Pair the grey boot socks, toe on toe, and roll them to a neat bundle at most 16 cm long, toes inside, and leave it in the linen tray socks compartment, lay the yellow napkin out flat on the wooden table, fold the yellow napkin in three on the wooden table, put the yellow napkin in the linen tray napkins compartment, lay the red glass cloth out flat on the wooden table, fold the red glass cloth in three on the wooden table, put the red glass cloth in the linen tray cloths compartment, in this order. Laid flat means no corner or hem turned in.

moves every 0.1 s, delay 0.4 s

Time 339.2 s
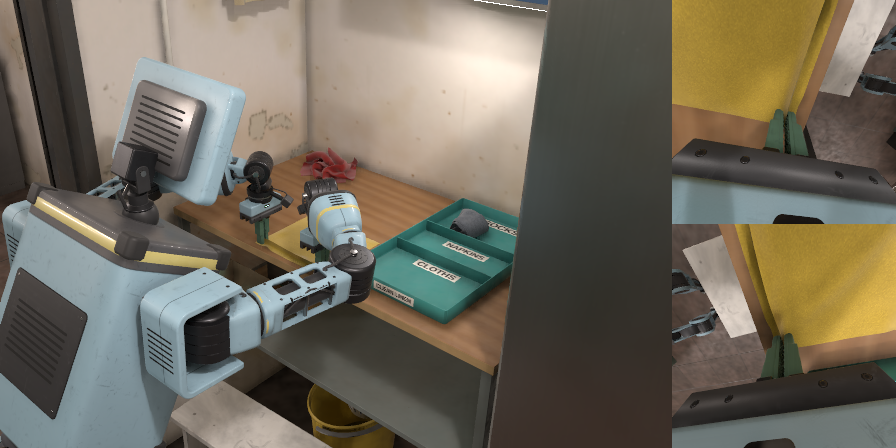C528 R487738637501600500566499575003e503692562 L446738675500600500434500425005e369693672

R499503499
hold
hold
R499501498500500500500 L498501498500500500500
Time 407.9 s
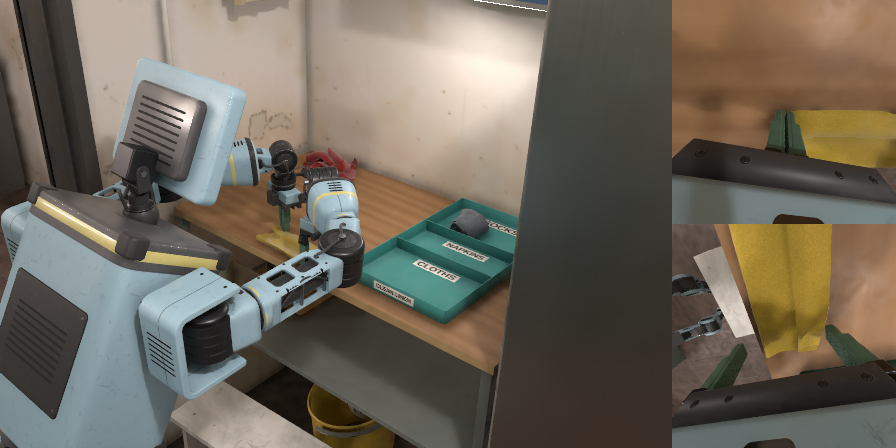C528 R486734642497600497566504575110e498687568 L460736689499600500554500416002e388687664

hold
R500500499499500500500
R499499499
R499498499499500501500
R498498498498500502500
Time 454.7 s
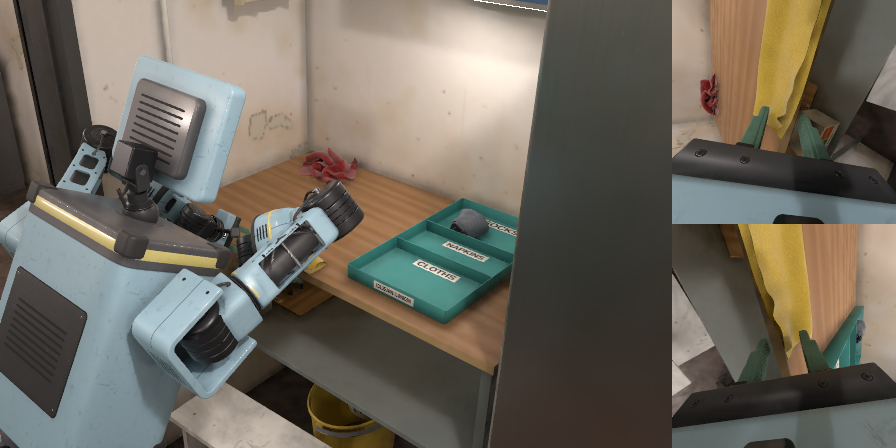C528 R475738638550560562540420545042e494658563 L437738672555561557460579454042e346670674

hold
hold
R500500500500500500490 L500500500500500500490
hold
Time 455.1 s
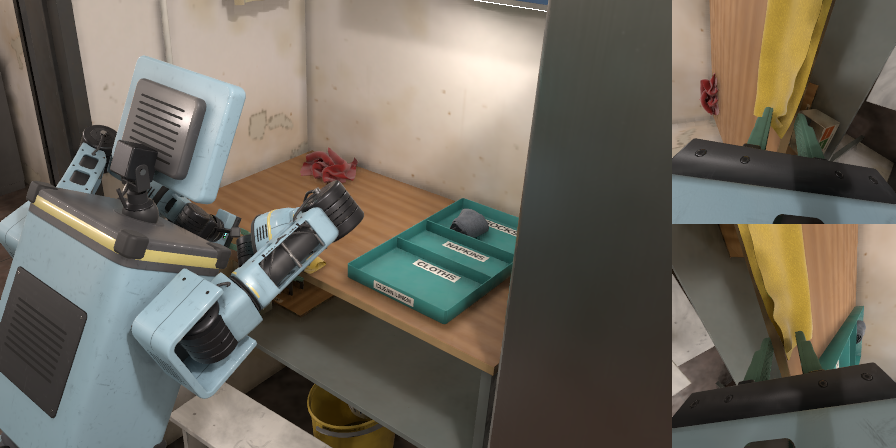C528 R475738638550561562540420545025e494658564 L437738672555561557460579454025e346670674

hold
hold
hold
hold
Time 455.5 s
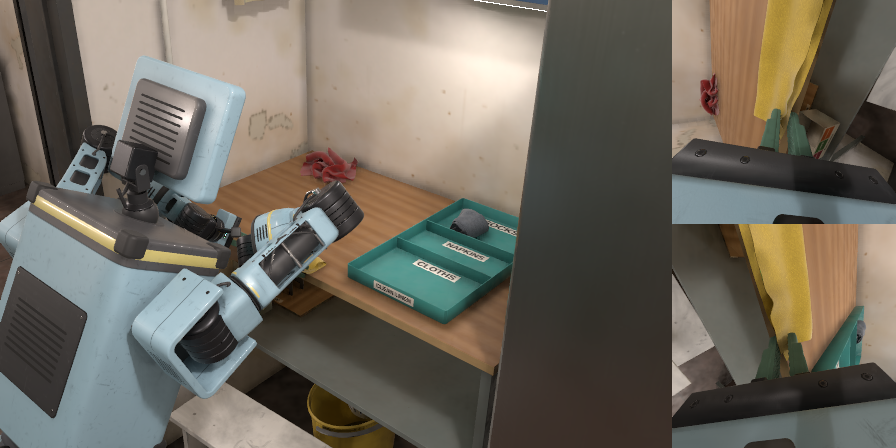C528 R476738638550561562540420545012e494658564 L437738672555561557460579454012e346670674

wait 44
R500499500500500500494 L500500500500500500494
hold
R501499501500500499500
hold
L500502500500500500503
L500502500500500500495
R501502501 L500501501
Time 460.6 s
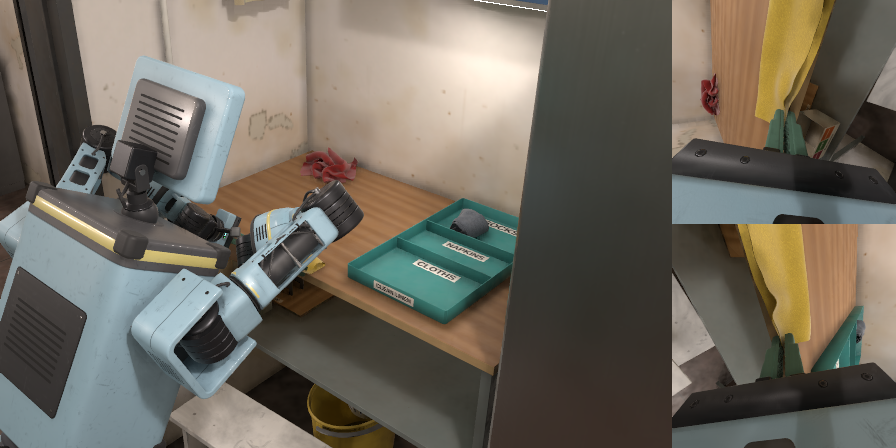C528 R475738638550560562540420545005e494658564 L437738672555561557460580454004e346670674

hold
hold
hold
hold
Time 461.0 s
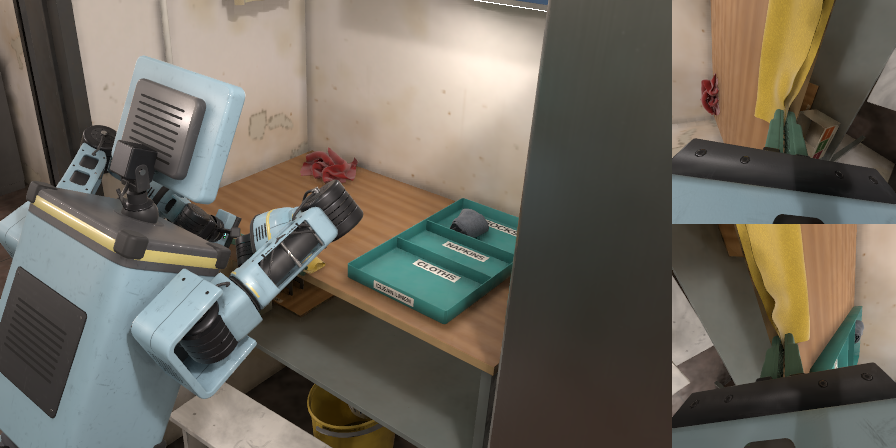C528 R475738638550560562540420545004e494658564 L437738672555560557460580455004e346671674

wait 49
R501498501 L500500500
R502494501 L500496500
R503490501500500501495 L502489501
R505485502 L505484503
R508483505500500500500 L508483504
R511484507 L511484506e504487497
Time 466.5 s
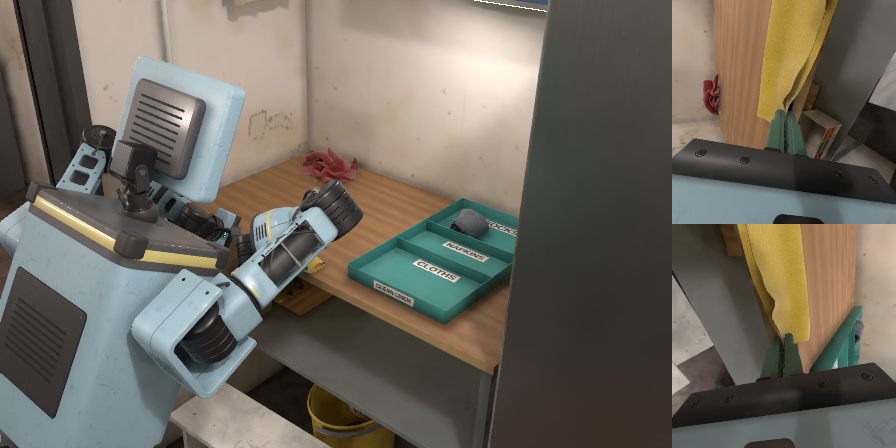C528 R475737638550560562540420545004e494657563 L437737672556560558461580455003e345670674

R512487507e506497491 L513486507
R513489507e510506491 L512489507
R511494505 L510493505
R508495505 L507495504
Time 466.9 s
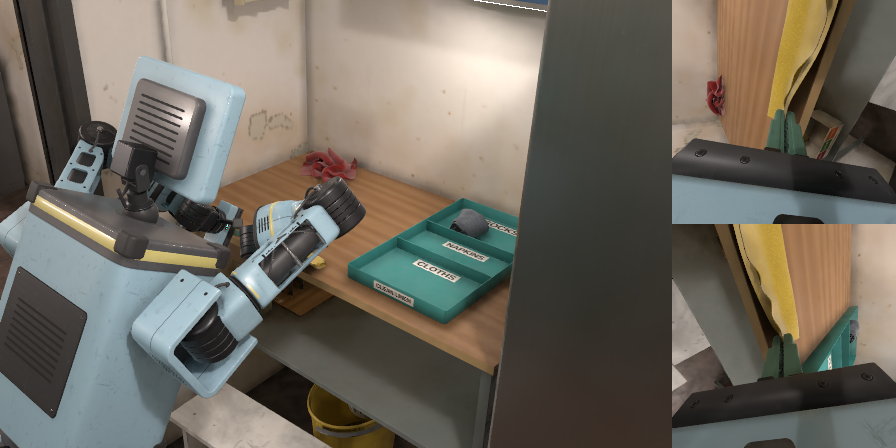C528 R478731639550561562540420545002e495654560 L439731673555561557460579454003e345667673

L504498503
L501500501
R500500500
hold
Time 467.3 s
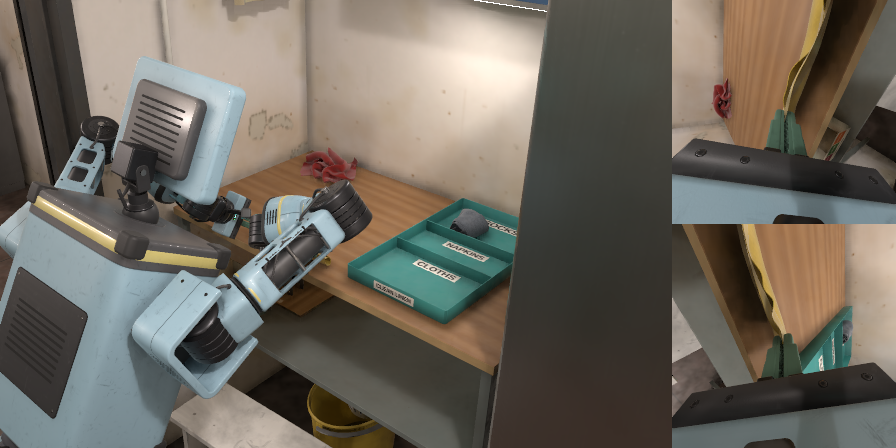C528 R482727642550561562540421545002e498655557 L443727676555561557460579454003e348664672

hold
R500498500e503503499 L500499500
R500492500e511513496 L500493500e494514506
R500484500501500499500e516517494 L500484500e489525508
R500477500e515514492 L500477501e489522506
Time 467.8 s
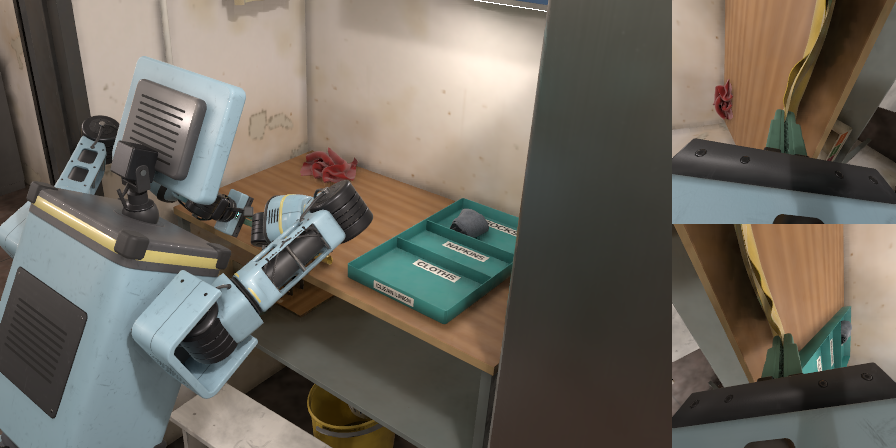C528 R484726643550561562540420545002e498654557 L445726677555561557460580455003e348664672

R500471500e511509492 L500471501501500499500e491515502
R500472500e507504493 L500472500e493508500
R500476500e503499494 L500476500e496502498
R500481500e501498495 L500480500e497500497
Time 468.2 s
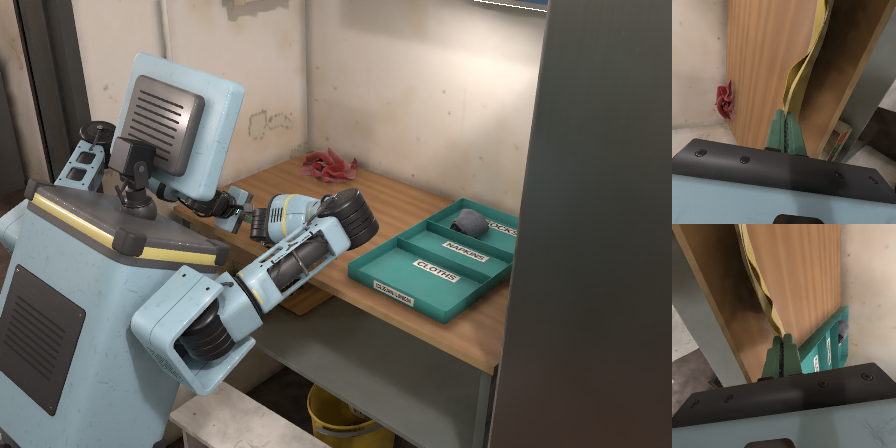C528 R484722643550560562540420545002e502658555 L445722677555561557460579454003e346669674

R501483500e500499495 L500482500e497501496
R500486500e499502495 L500486500e498504494
R499493500e497505495 L500493500e498506492
R500501500500500501500e498512497 L500501500499500501500e499512494
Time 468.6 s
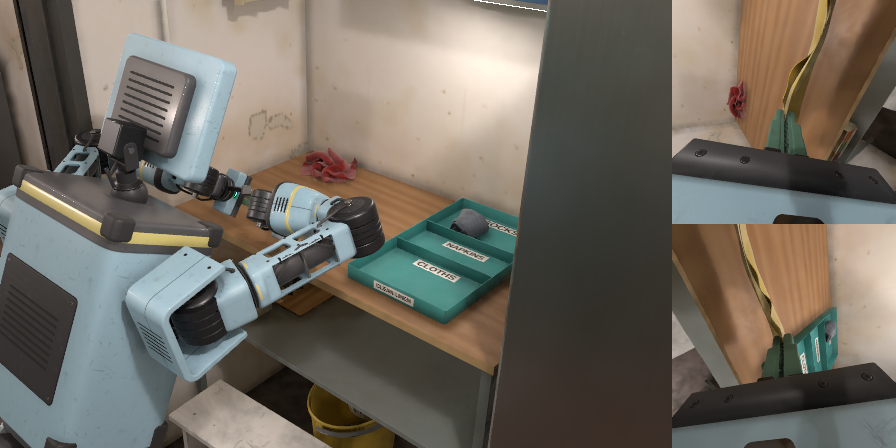C528 R484710643550560562540420545002e506660552 L445710677556560558460580455003e343672674

L500505500
R500504500499500500500
hold
hold
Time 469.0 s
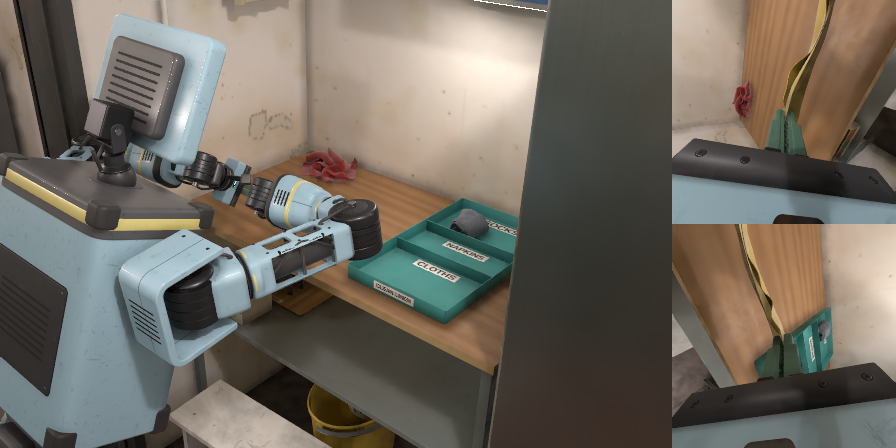C528 R484704643550560562540420545002e505660550 L445703677555560558460580455003e342673672

R500499500
hold
hold
hold
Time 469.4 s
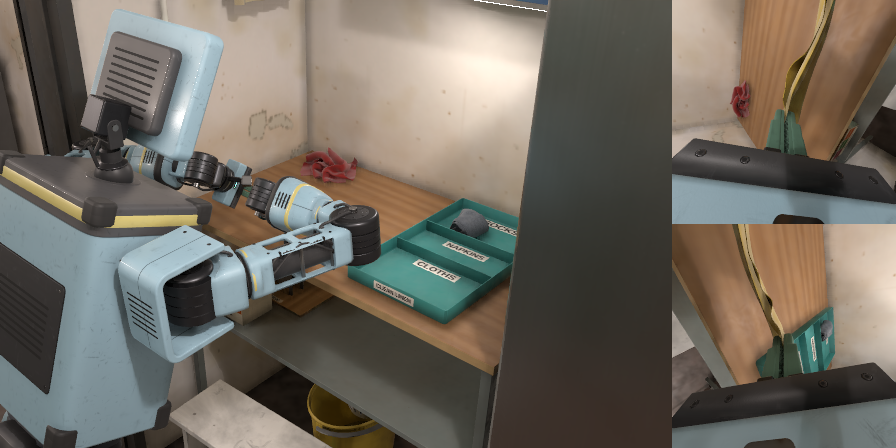C528 R484705643550561562540421545002e505663550 L445705677555561557460579454003e342676671

L500499500
hold
B500499500
B500498500
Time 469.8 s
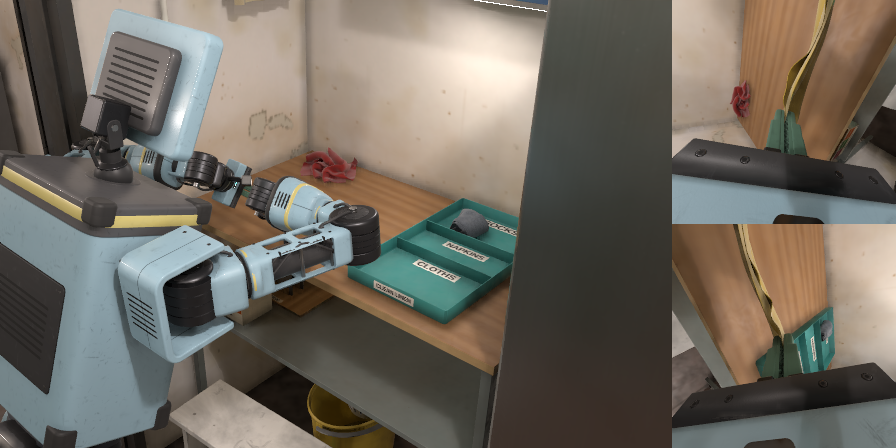C528 R484705643550561562540420545002e505663550 L445705677555561557460579454003e342676671

B500497500
B500496500
B500495500
B500494500
B500493500
B500492500
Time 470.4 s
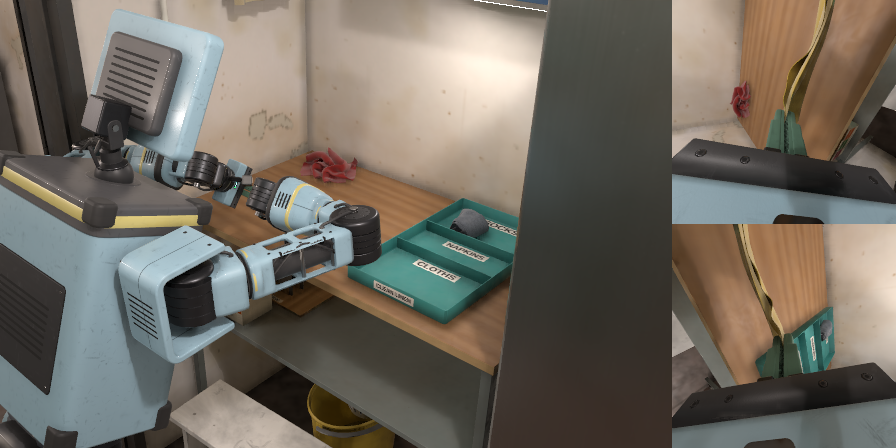C528 R484705642550561562540420545002e506663549 L445705676555561557460579454003e342676670

B499491500
B499491500
B500491499
B500490499
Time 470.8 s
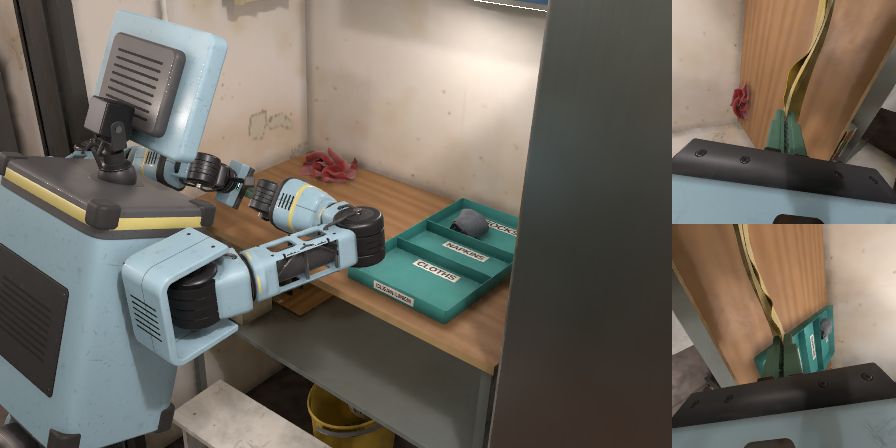C528 R486705641550561562540420545002e507663547 L447705675555561557460579454003e344676669

B500490500
B500490500
B500489500
B500489500
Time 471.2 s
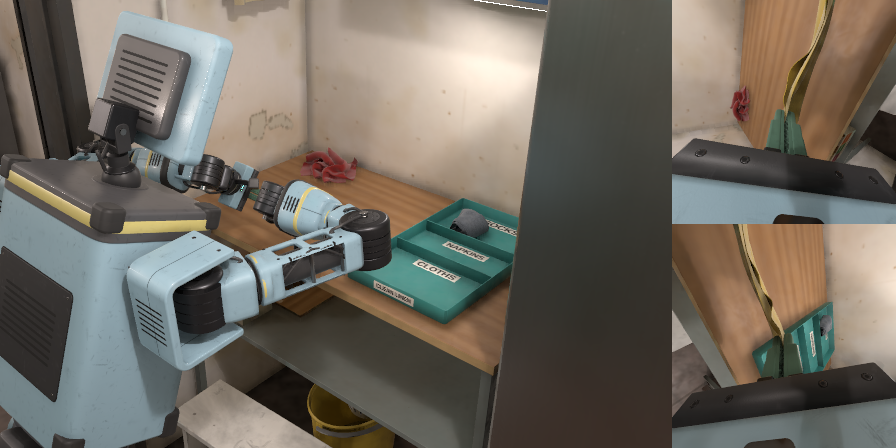C528 R489705638550561562540420545002e510663544 L450705672555561557460579454003e347676666

B499490500
B499490500
B500490500
B500490500
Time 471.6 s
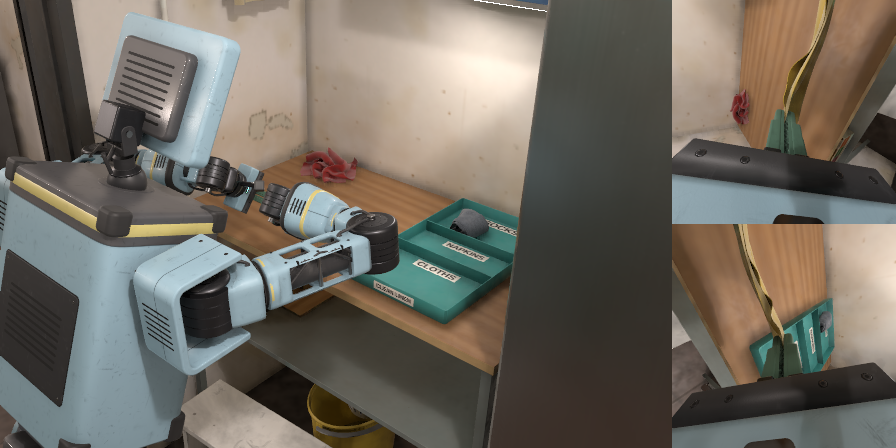C528 R492705635550561562540420545002e514663541 L453705669555561557460579454003e351676663

L501500500 B500491499
B500492500
B500493500
B500493500
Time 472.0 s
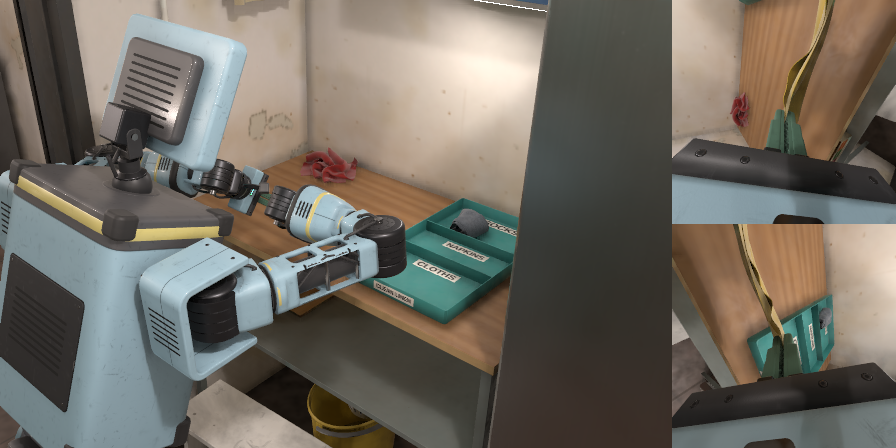C528 R496705631550561562540420545002e517663538 L457705666555561557460579454003e354676660

B500494500
B500495500
B500496500
B500497500
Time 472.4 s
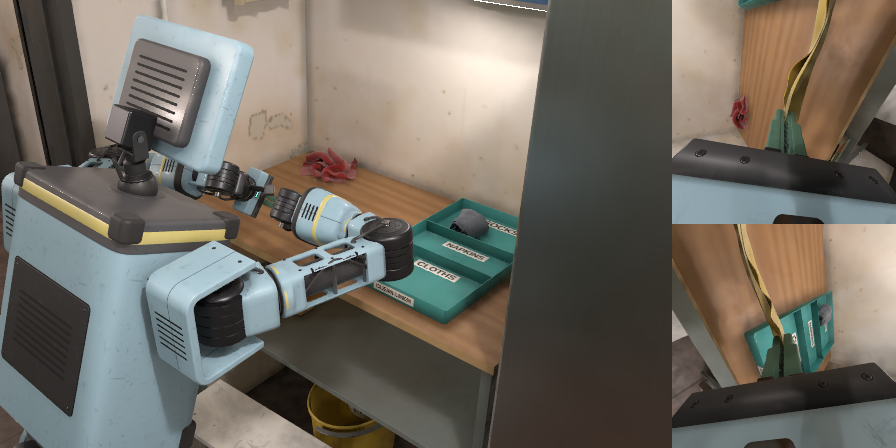C528 R499705629550561562540420545002e520663536 L460705663555561557460579454003e357676657

hold
hold
hold
B499499500
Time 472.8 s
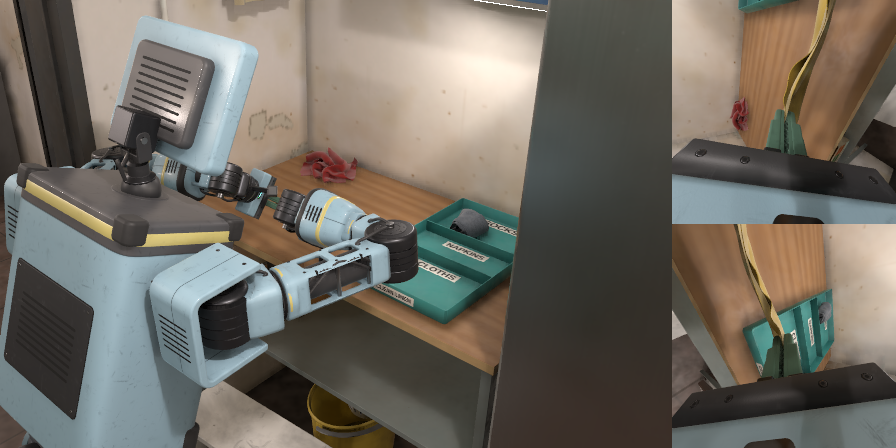C528 R501705627550561562540420545002e521663534 L462705662555561557460579454003e359676656

hold
B500499500
B500498500
hold
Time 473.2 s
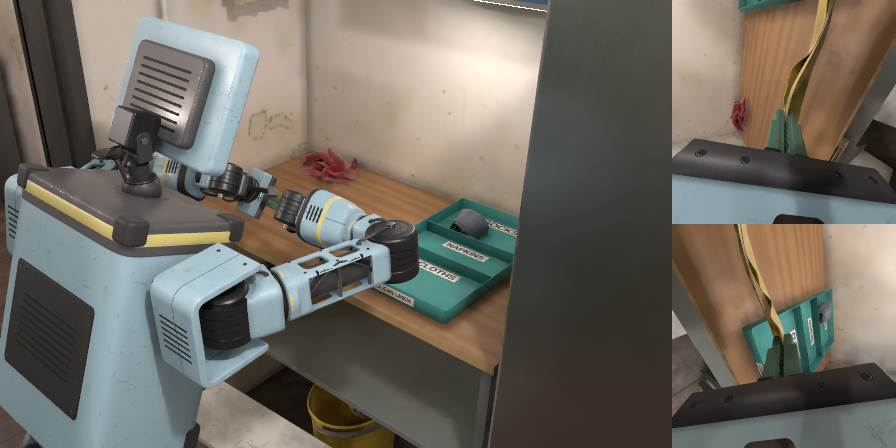C528 R501705627550561562540420545002e522663534 L462705661555561557460579454003e359676656

B500498500
B500497500
B500497500
B500497500
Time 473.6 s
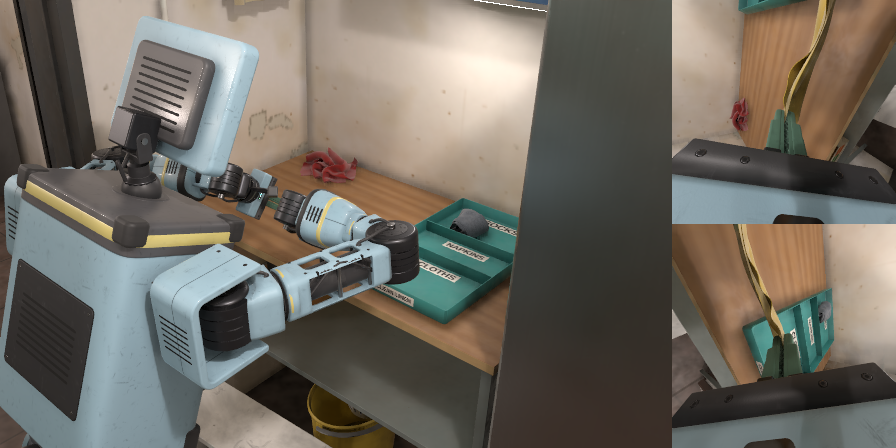C528 R501705627550561562540420545002e522663533 L462705661555561557460579454003e359676655

B500496499
B500496499
B500496500
B500496500
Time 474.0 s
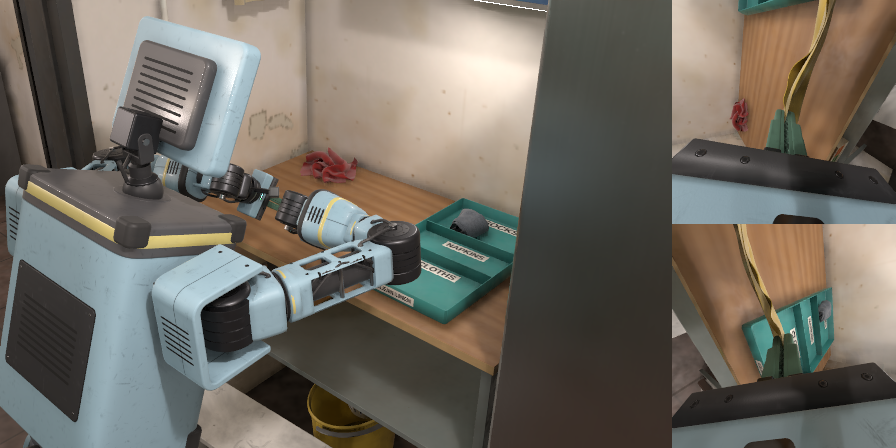C528 R502705626550561562540420545002e523663533 L463705660555561557460579454003e360676654

B500495500
B500495500
B500495500
B500495500
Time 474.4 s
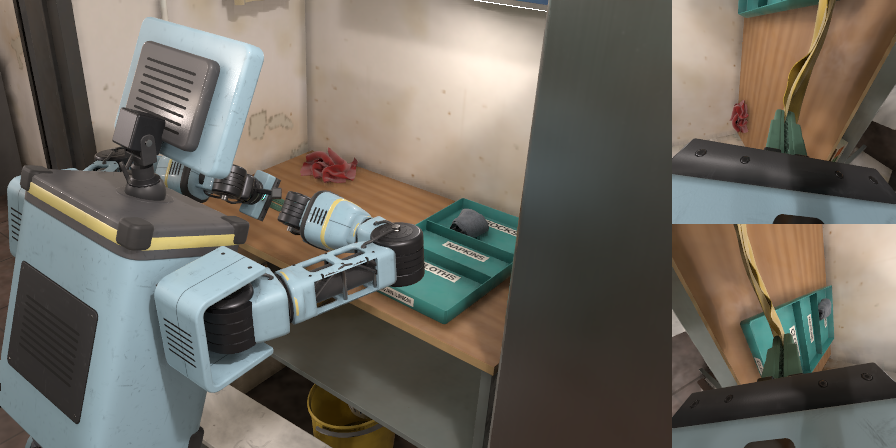C528 R503705625550561562540420545002e524663531 L464705659555561557460579454003e361676653

B500495500
B500495500
B500495500
B500495500
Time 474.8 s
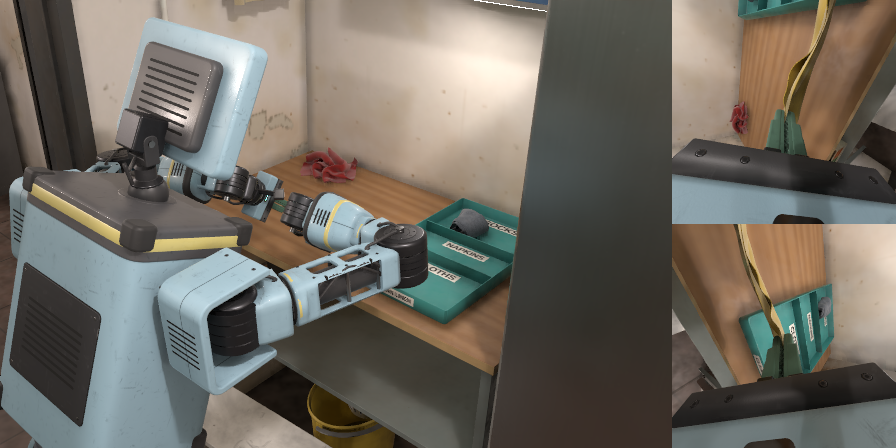C528 R505705623550561562540420545002e526663530 L466705657555561557459579454003e363676652

B500495500
B500494500
B499494500
B499495500
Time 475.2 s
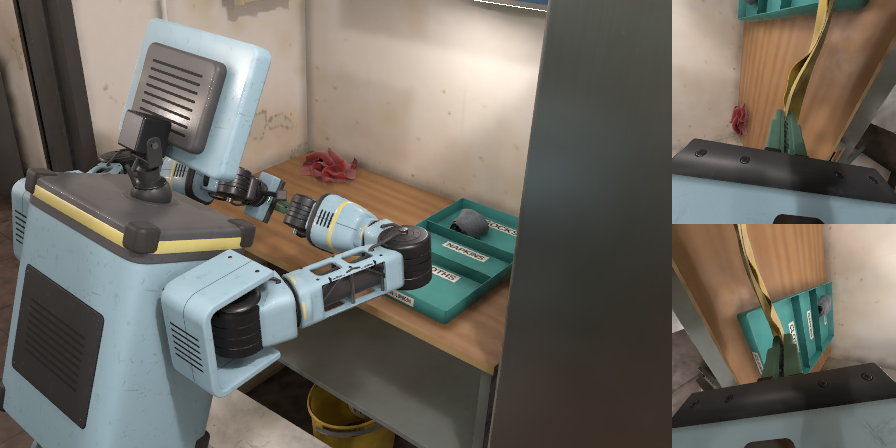C528 R506705622550561562540420545002e527663529 L467705656555561557460579454003e365676651

B500495500
B500495500
B500495500
B500495500
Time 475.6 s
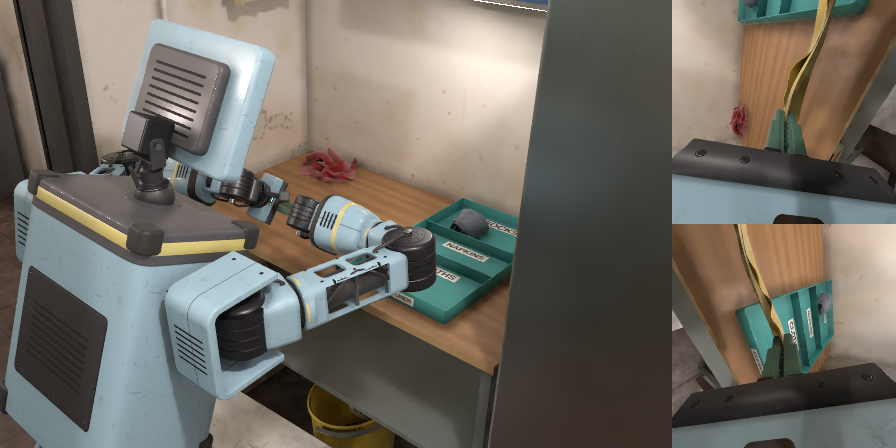C528 R508705620550561562540420545002e529663527 L469705654555561557460579454003e367676649

B500495500
B500495500
B500496500
B500496500
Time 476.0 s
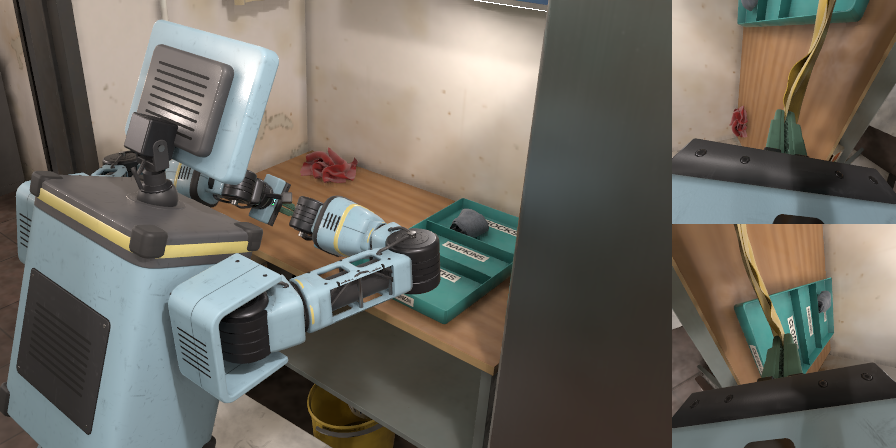C528 R510705619550561562540420545002e531663525 L471705653555561557459579454003e368676647

B500496499
B500496499
B500497500
B500497500
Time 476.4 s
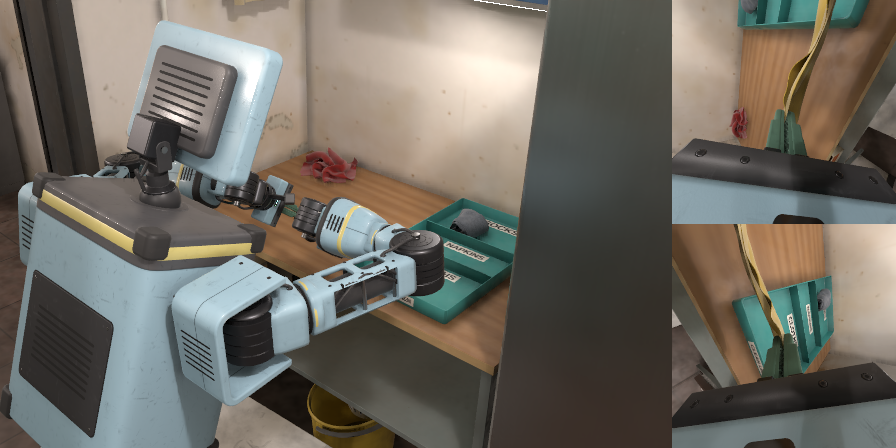C528 R511705617550561562540420545002e532663524 L473705651555561557460579454003e370676646

B500497500
B500498500
B500498500
hold
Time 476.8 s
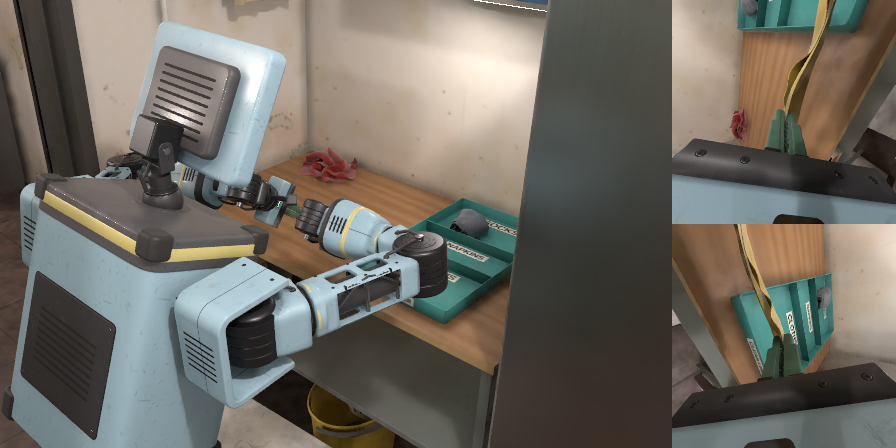C528 R513705616550561562540420545002e533663523 L474705650555561557459579454003e371676645

B500498500
hold
hold
hold
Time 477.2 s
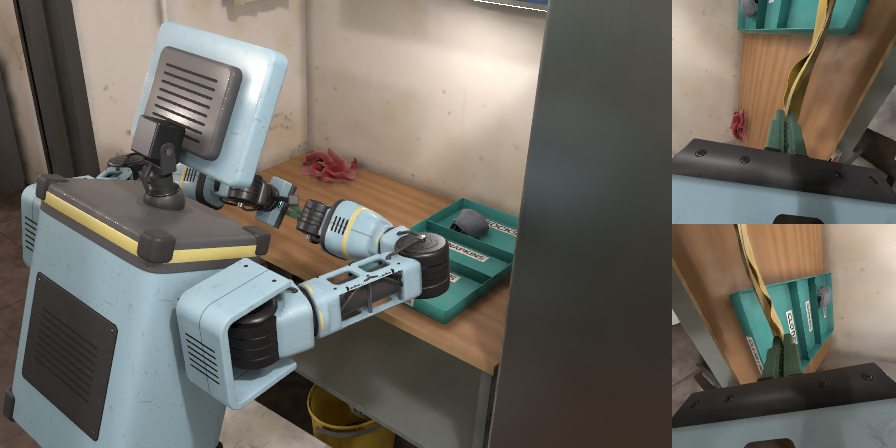C528 R514705615550561562540420545002e534663522 L475705650555561557459579454003e372676644

B500496500
B499488500
B499479500
B499474500
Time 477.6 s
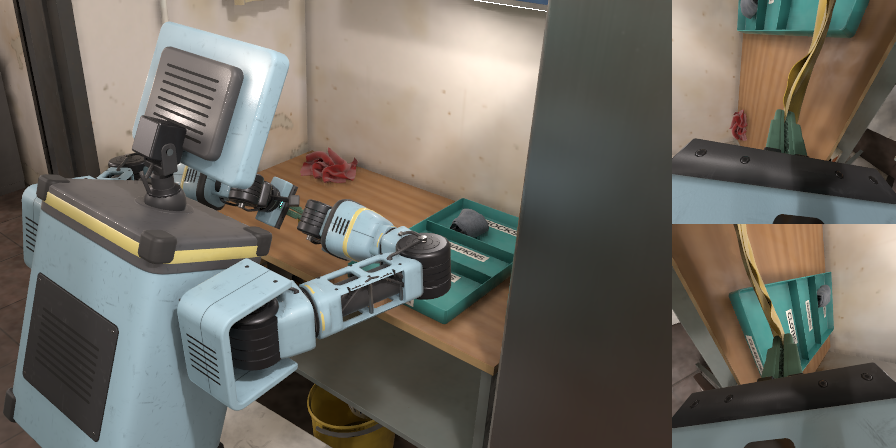C528 R514705615550561562540420545002e535663522 L475705649555561557459579454003e372676644

B500474499
B500477499
B500484500
B500493500
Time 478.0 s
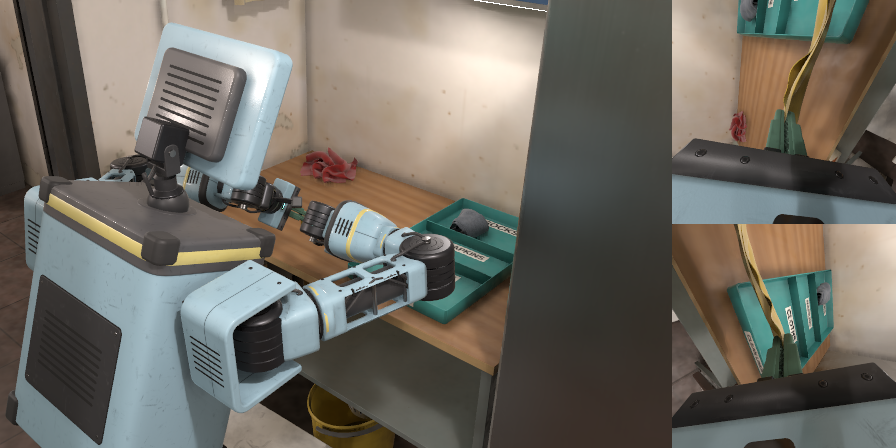C528 R517705612551561561540420545002e538663518 L478705646556561557460579454003e375676641

B501495501
B503490502
B505482504
B508475504
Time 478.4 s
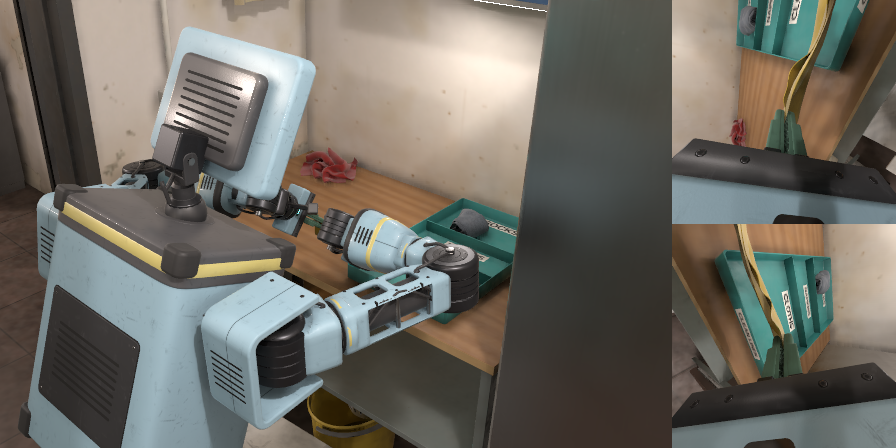C528 R525705604550561562541420545002e545663511 L486705639555561557459579454003e383676634

B509470505
B510469505
B509471506
B508474505
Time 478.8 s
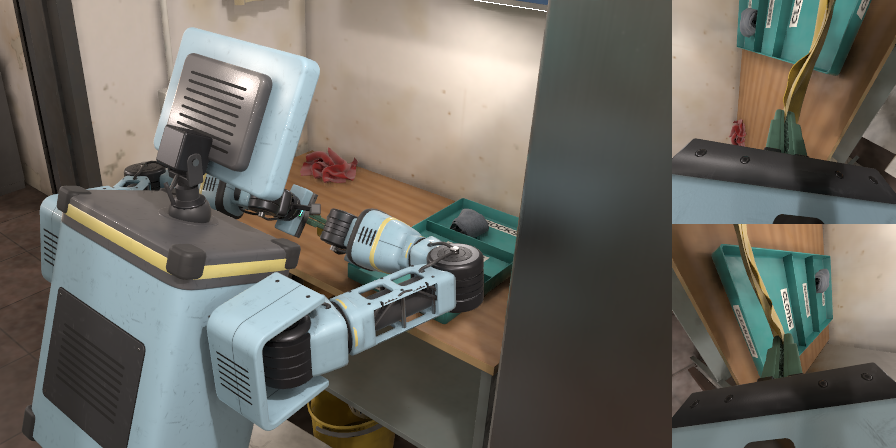C528 R526705604551561562540420545002e549663510 L488705638555561557460579454003e386676632

B506480504
B504488502
B502495501
hold
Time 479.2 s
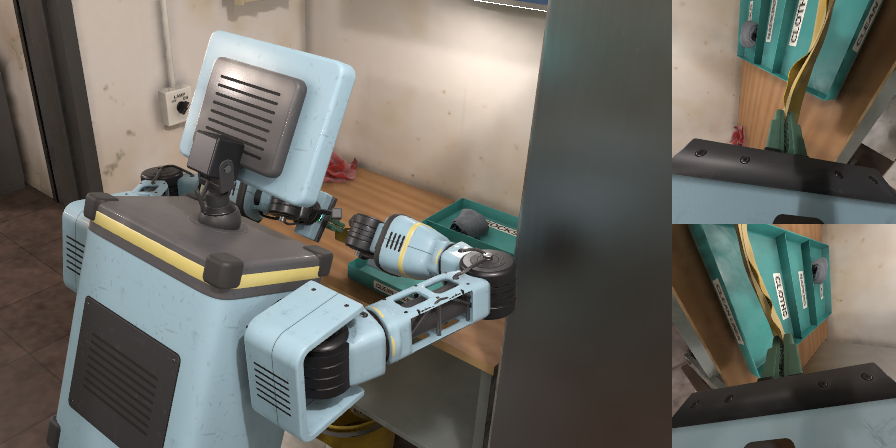C528 R539705599549561563540420546002e562663507 L500705633554561558460579454003e397676626

hold
hold
hold
hold
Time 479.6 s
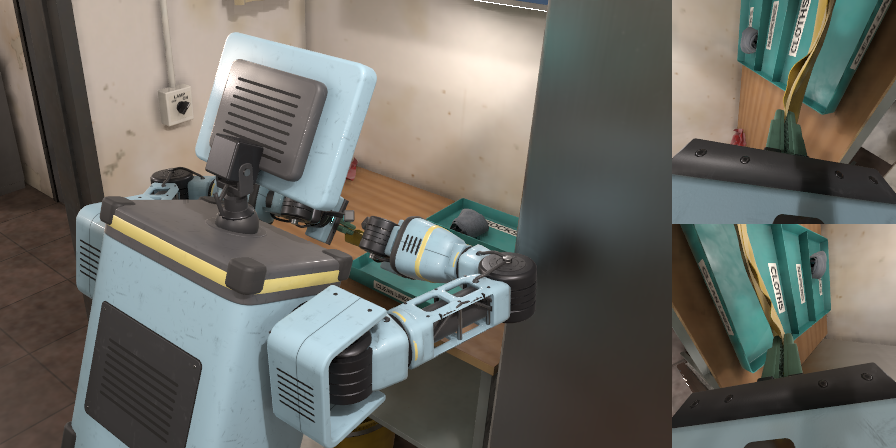C528 R545705598549561563539421546002e568663505 L505705631554561558461579453003e402676623

hold
R500500501 L500500501
R504499504 L504499505
R508498509499500501500 L509499510499500500500
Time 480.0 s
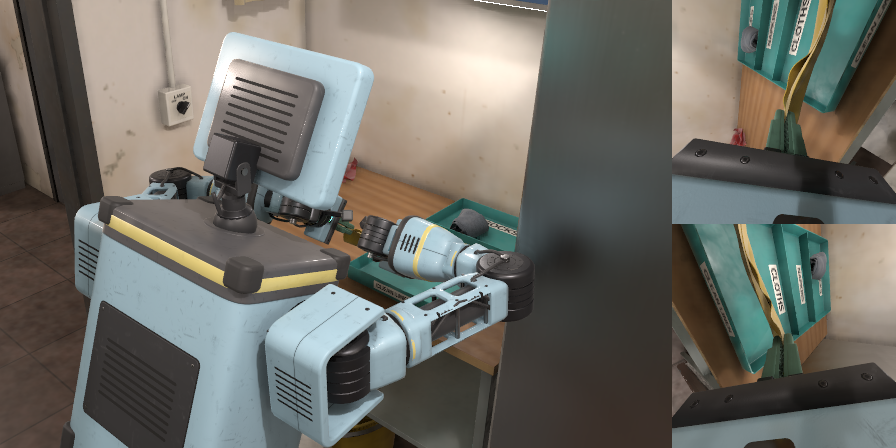C528 R544705598549561563539420546002e567663505 L504705631554561558461579453003e402676623

R513497516 L514498515499501501500
R517497521499500501500 L518497520499501501500
R520496524499501502500 L521496524498501501500
R522496525498501502500 L522496526498501501500
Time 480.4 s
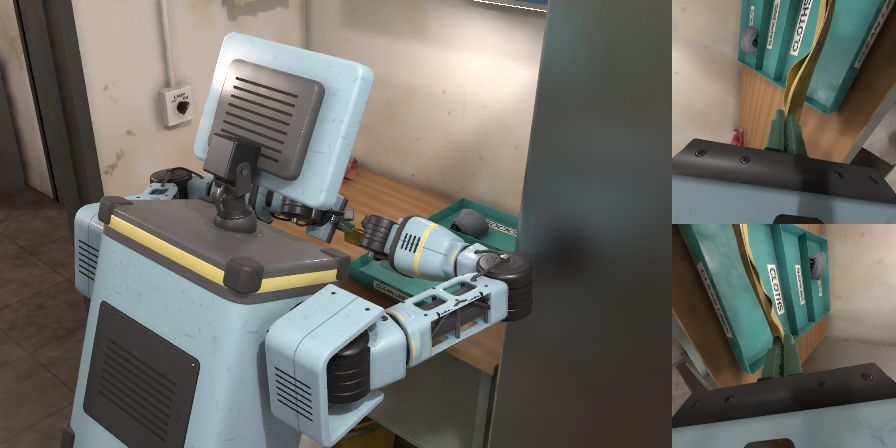C528 R545705599549561563539421546002e567663505 L505704633554561558461579453003e402676623

R523496526 L523496526498501501500
R524496526499500501500 L525496526498501501500
R524497525499500502500 L526496526499501501500
R526497524499500502500 L526497525499500501500
